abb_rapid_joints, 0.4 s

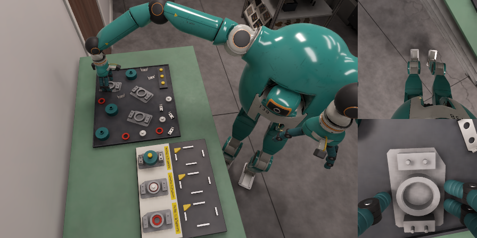R joints 64 103 -97 56 -48 65 110, 283 -753 34, -1 1 -100, 89 45 0, 57, tips 0 -38 146, 12 36 146, -12 37 147. L joints 109 52 -53 109 -66 109 -2, 362 85 307, 0 0 -100, 0 -100 0, 126, tips 0 75 145, 12 -74 147, -12 -74 147. Torso joints 470. Base. Camera 779 -90 916, -47 -26 -85, -49 87 1
T_ROB_R: MoveAbsJ [63.9,102.6,-96.7,55.6,-48.4,64.8,110.3], vmax, fine, tool0;
T_ROB_R: g_MoveTo 57.3;
T_ROB_R: Set_thumb [0.0,-37.8,145.6];
T_ROB_R: Set_index [11.5,36.4,146.4];
T_ROB_R: Set_middle [-11.5,36.6,146.7];
T_ROB_L: MoveAbsJ [108.6,51.9,-52.9,108.8,-66.2,109.2,-2.5], vmax, fine, tool0;
T_ROB_L: g_MoveTo 126.1;
T_ROB_L: Set_thumb [0.0,75.1,145.4];
T_ROB_L: Set_index [11.5,-74.0,146.6];
T_ROB_L: Set_middle [-11.5,-74.0,146.6];
Set_torso [470.2];
Set_base [0.0,0.0,0.0];

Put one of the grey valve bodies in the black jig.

T_ROB_R: g_MoveTo 27.0;
T_ROB_R: Set_thumb [0.0,-27.0,145.3];
T_ROB_R: Set_index [11.5,27.0,146.5];
T_ROB_R: Set_middle [-11.5,26.6,146.4];
